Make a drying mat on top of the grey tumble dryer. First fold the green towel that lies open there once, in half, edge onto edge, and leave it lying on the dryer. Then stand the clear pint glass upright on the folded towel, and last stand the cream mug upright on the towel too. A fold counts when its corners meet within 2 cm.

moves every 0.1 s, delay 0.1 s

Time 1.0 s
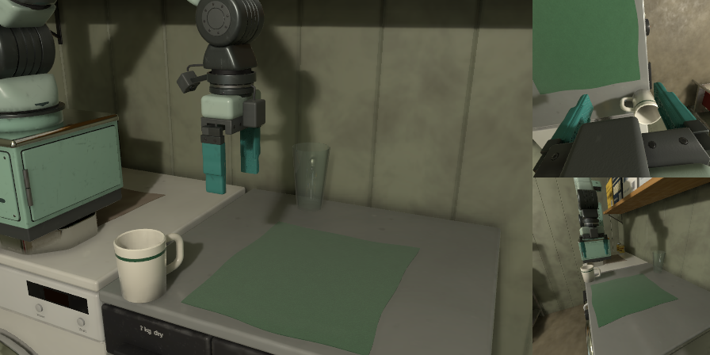C518 R486561430500600500457500410094e434445456

hold
R501501501500499500500
R504506507499494501500
R509515517499485503500e512509501
R515524528498475505500e520516500
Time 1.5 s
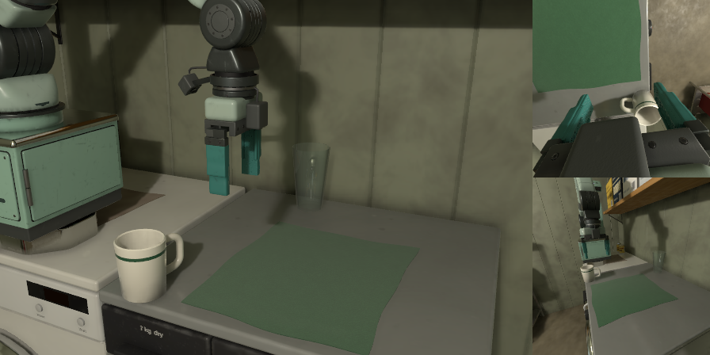C518 R487563433499600499463499407094e435446457

R520532539498467505500e526522502
R524537550498461504500e530527506
R526541561499456503500e533532509
R526542568500454502500e533534512
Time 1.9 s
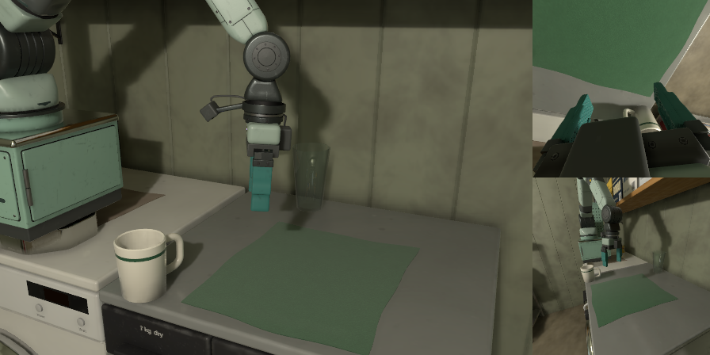C518 R496577451494600494515495401094e446455458

R524540573501454500500e531536514
R521536573502458498500e527534514
R517531571503462497500e523532515
R512524562504469496500e518527513
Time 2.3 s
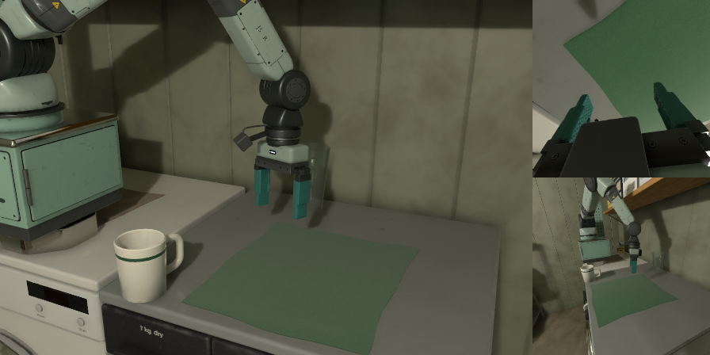C518 R506594482498600493573497431094e460470463

R507517549504477496500e512520510
R504510532503485497500e507513507
R502505515e503506503
hold
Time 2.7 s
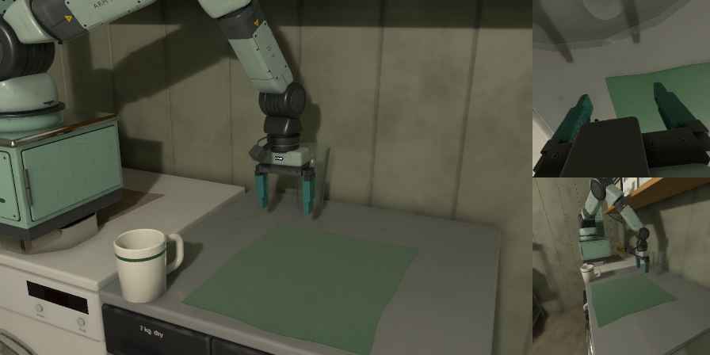C518 R508601501504600498590496457094e465479468

R500500500500500500500
hold
R500500500500500500460
R500505501500500500460
R501512503500500500461
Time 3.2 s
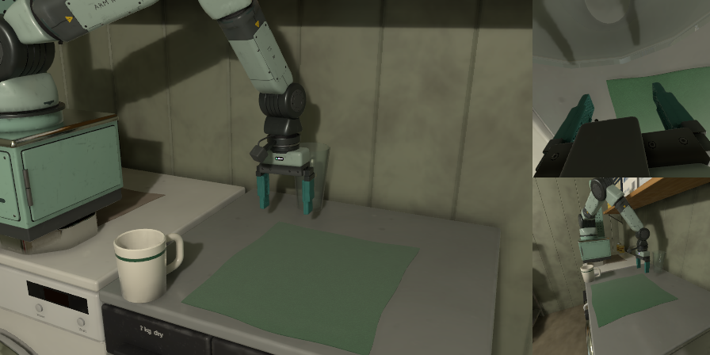C518 R509601501504600498590495457083e466480469

R501517505
R502518505
R501517504
R501513502
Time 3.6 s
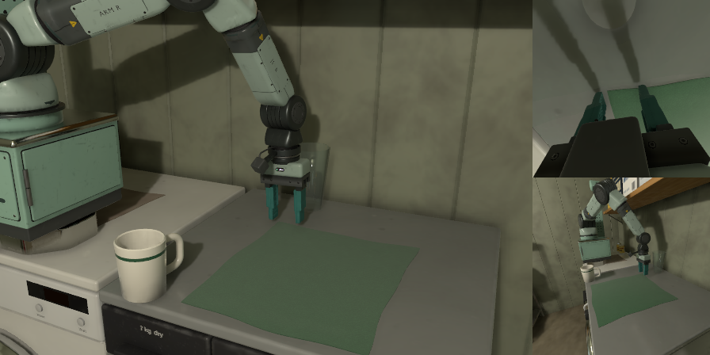C518 R509608503504600498590496457051e468485471

R501507500
R502503499500500500494
R502503499500501500500
R503503498501501501490
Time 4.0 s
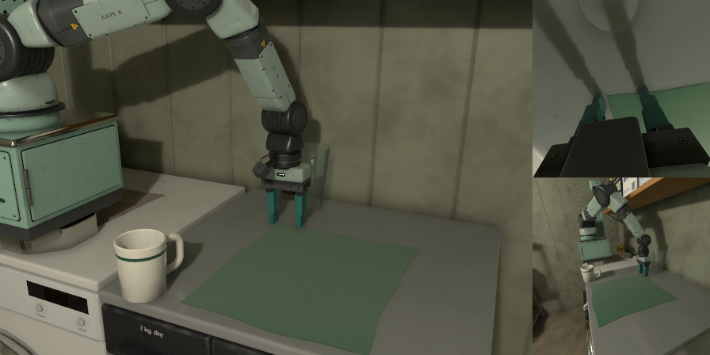C518 R509610504503600498590497457050e469487471

R504502497501500502500
R503501498502500505496
R502501498504500509500
R502500498506500512495
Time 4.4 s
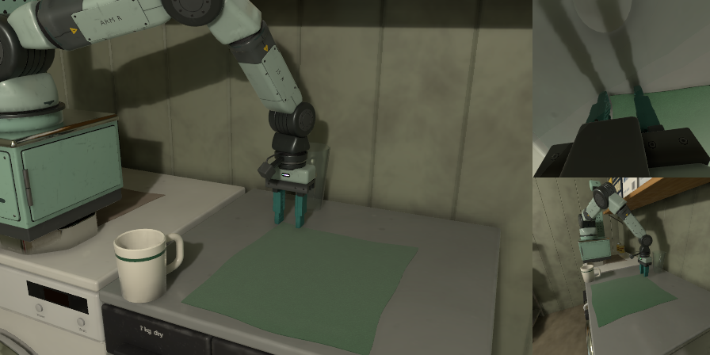C518 R511610503497600501590503457038e469490468

R503500498506500513500
R502500498506500511495
R503501498504500507500
R503502498501500502490
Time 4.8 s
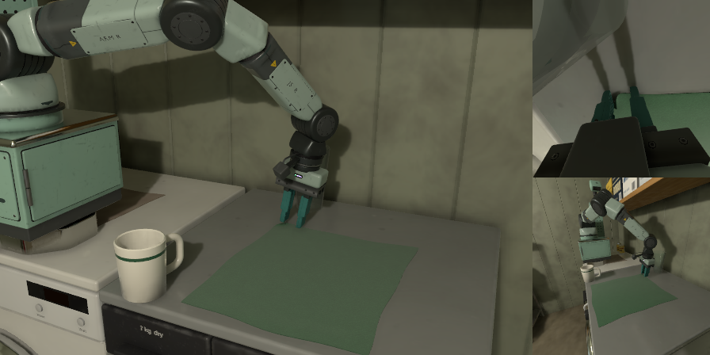C518 R512609502482598509588520458027e470499462

R504504497499500498500
R505503497497500494492
R505503497497500492500
R503501499497500493500
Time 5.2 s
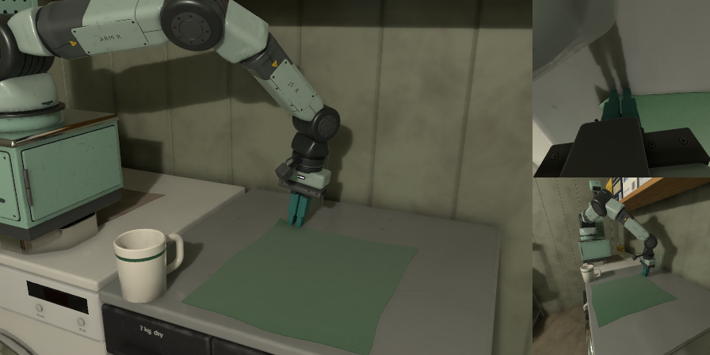C518 R514609501486599506589515457007e470499463

R502501499498500495500
hold
hold
R500500500500500500492
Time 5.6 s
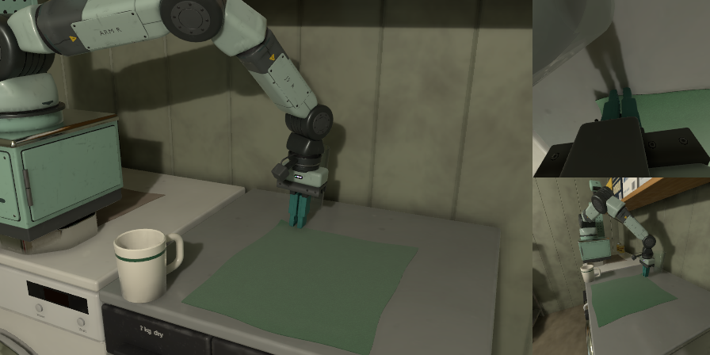C518 R515610501492600504590509457008e470496464

hold
hold
hold
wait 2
R500496500
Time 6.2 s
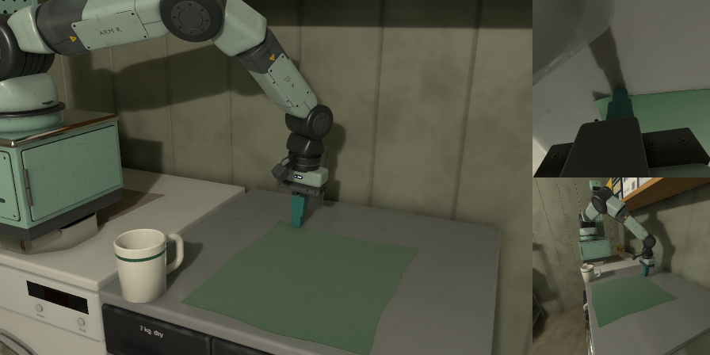C518 R515610501492600504590509457000e470496464

R499492500500500500540
R496489502498500496540
R491490504496500493540
R488494505496500492540e495476512
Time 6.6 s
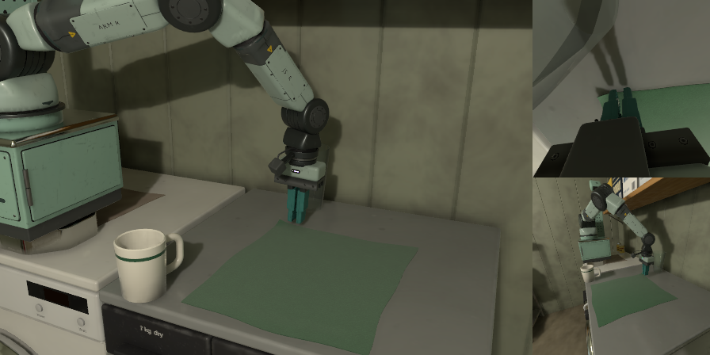C518 R514606501496600502590504457016e469492465

R487499504497500493528
R491501503
hold
hold
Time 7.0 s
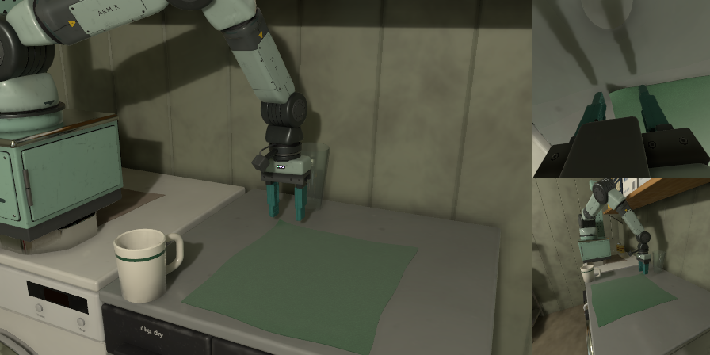C518 R509606503504600498590496457051e467484470

R500507500
R500512500
R500512500
R500509499
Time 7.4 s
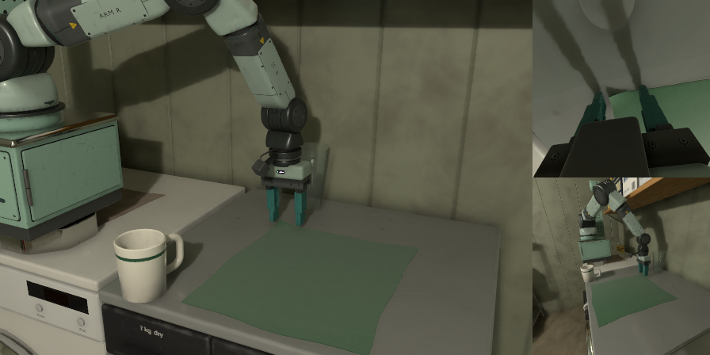C518 R509609503504600499590496457051e468486470

R501505499
R502503499500500500495
R503503499
R504503498500500500489
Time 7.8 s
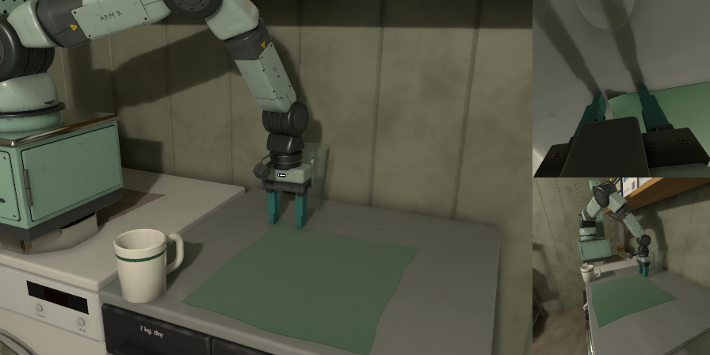C518 R510610503503600499590497457052e469488470

R505502498501500501500
R503502497502500503494
R503501498503500507500
R502500498505500511496
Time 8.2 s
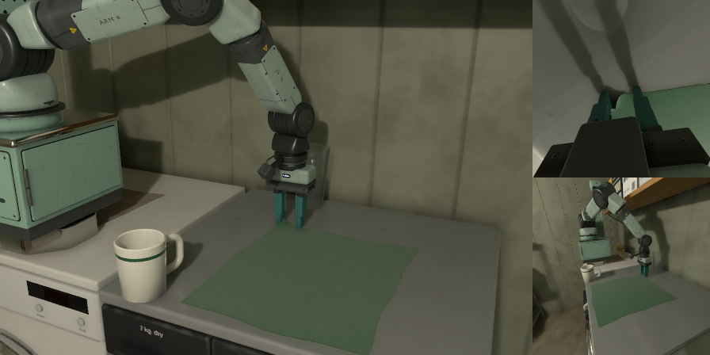C518 R511610502499600501590501457035e469490468

R502500498506500512500
R502500498506500511494
R503501498503500507500
R503502498501500503490
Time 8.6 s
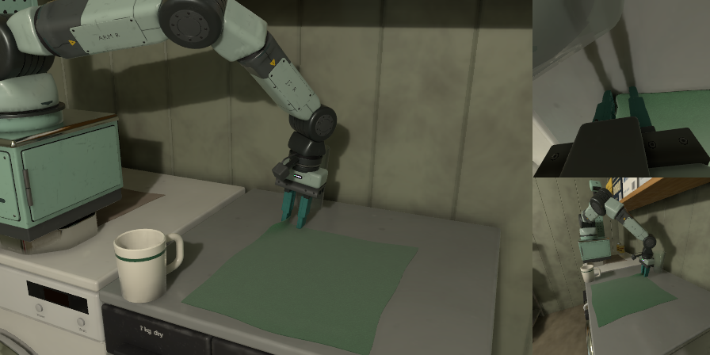C518 R513609501484598508589518458024e470498462

R504503498499500498500
R505502498498500495493
R504502498497500494500
R503501498498500494495
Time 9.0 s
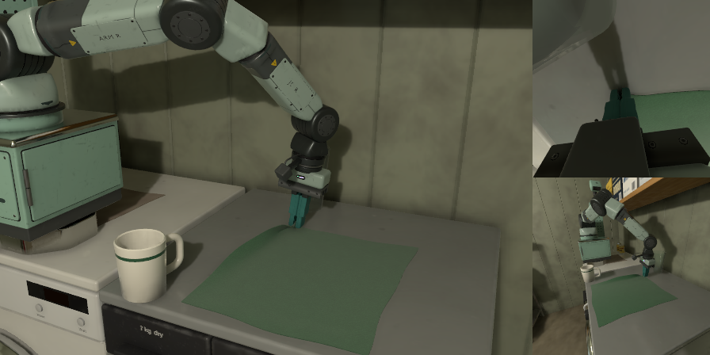C518 R514609500488599506589514457005e470499462

R502501499499500496500
hold
hold
hold
R506492497499500499500
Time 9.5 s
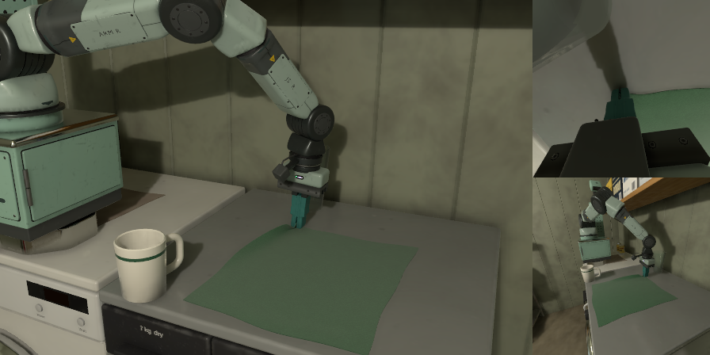C518 R515609500492600504590509457002e470497463

R513482494499500497500
R521473491499500495500
R526469489499500493500
R530465488499500492500
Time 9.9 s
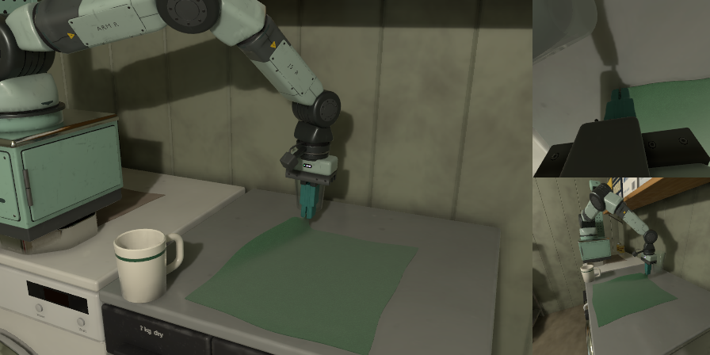C518 R522601497497600503590504457002e469493463

R531467488499500491500
R536473486499500489500e496493495
R539483485499500489500
R540499485499500489500
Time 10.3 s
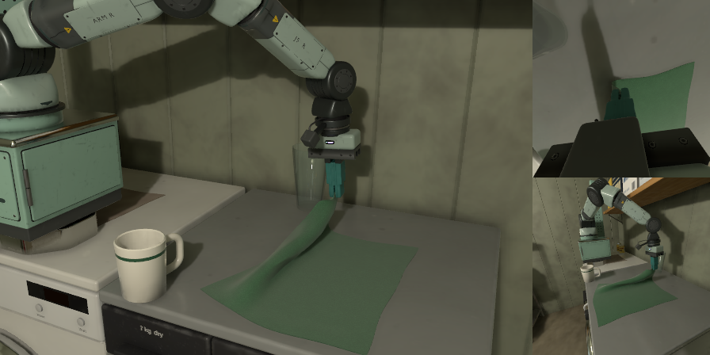C518 R536588492511599502590490457002e467487461

R540514487499500488500
R536526488499500489500
R534530490499500490500
R530530491499500491500
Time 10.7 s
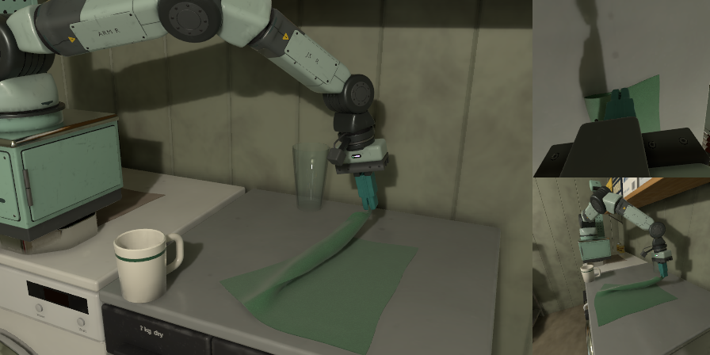C518 R553595486526596501587476457002e469496462

R525526492499500492500
R520519494499500494500
R515513495
R513508495
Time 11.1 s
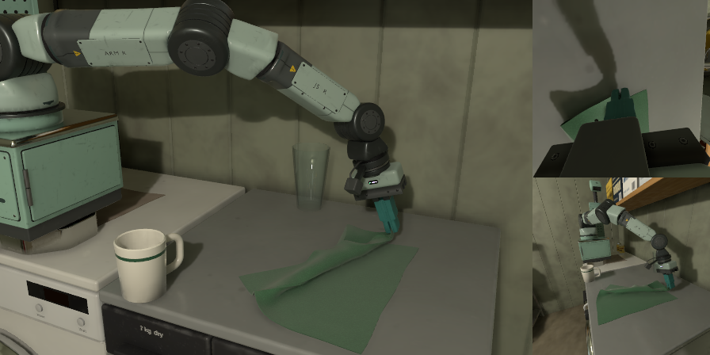C518 R563605483535594500584468457002e472510466

R511507495
R506504497
hold
R501500500
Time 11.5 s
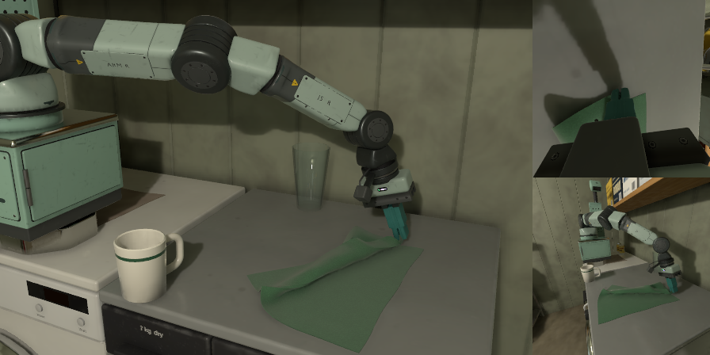C518 R566607481536593500584468457002e473518468

hold
hold
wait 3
R505499497500502497500
R509499495501503494511
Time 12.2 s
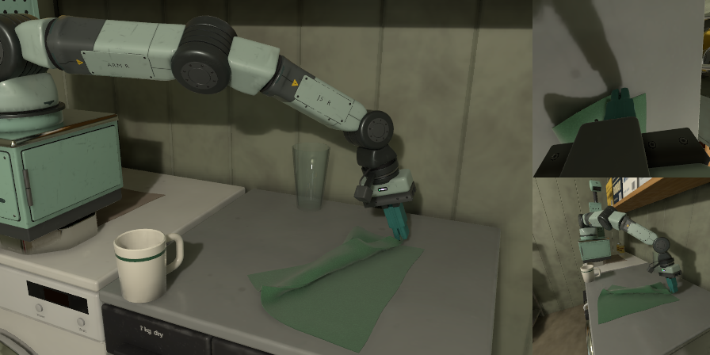C518 R567607481536593499584467457002e473518468

hold
hold
R501500500500501500500
R502500499500501499500
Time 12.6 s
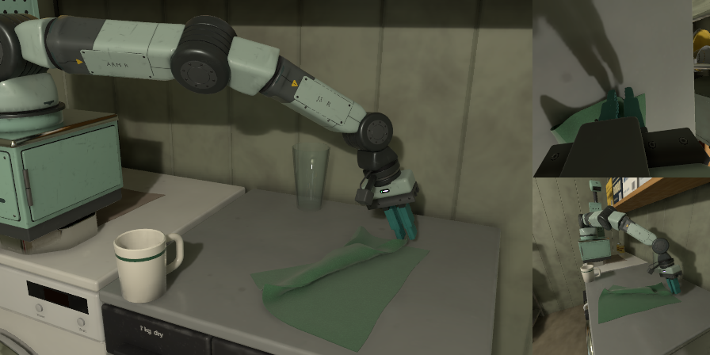C518 R569607480540591499581464455013e473518468

R508499495500500495500
R515497490499500492509
R516493490499502492500
R513487492500503493500
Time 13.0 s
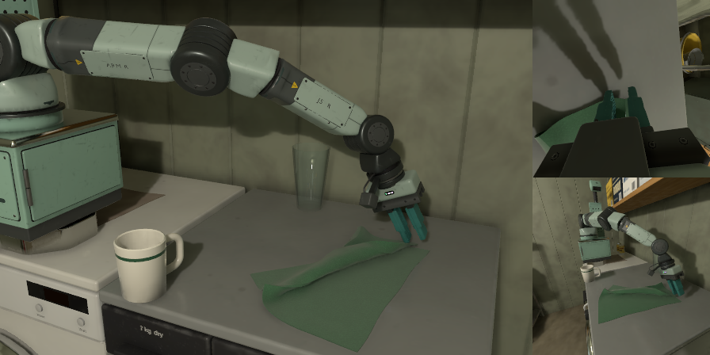C518 R573606477547588498578457454022e473519468

R502475496501505498500
R490469499501507503529
R476475496502509506500e495458489
R463488490503510507500e491460483
